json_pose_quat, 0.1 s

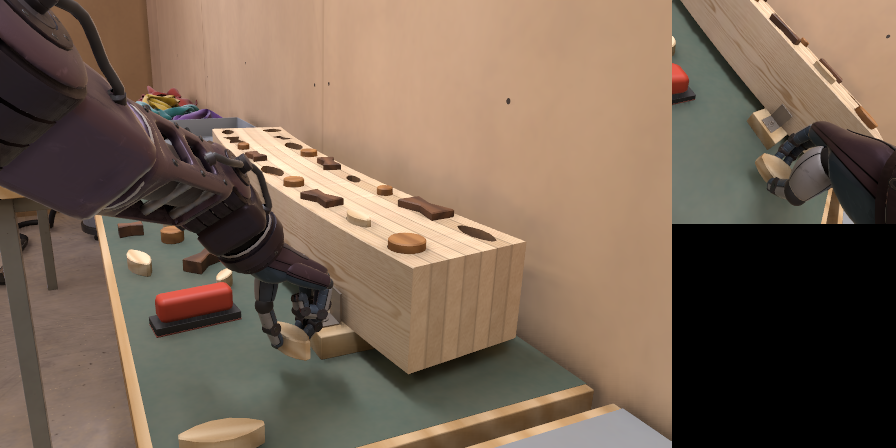R 403 -160 818, 0 0 -100, 96 28 0, 19, tips 13 23 104, 20 54 105, 6 55 105, -8 34 51, -17 33 47. Base. Camera 215 -708 1126, 38 87 -31, 92 -39 1
{"arm": {"position": [0.403, -0.160, 0.818], "rotation": [0.000, -0.601, -0.799, 0.000], "gripper": 0.019, "thumb": [0.013, 0.023, 0.104], "index": [0.020, 0.054, 0.105], "middle": [0.006, 0.055, 0.105], "ring": [-0.008, 0.034, 0.051], "little": [-0.017, 0.033, 0.047]}, "base": [0.000, 0.000, 0.000]}

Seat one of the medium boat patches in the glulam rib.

{"arm": {"position": [0.403, -0.159, 0.817], "gripper": 0.004, "thumb": [0.015, 0.040, 0.099], "index": [0.019, 0.045, 0.102], "middle": [0.005, 0.046, 0.102], "ring": [-0.008, 0.034, 0.050], "little": [-0.017, 0.033, 0.046]}}
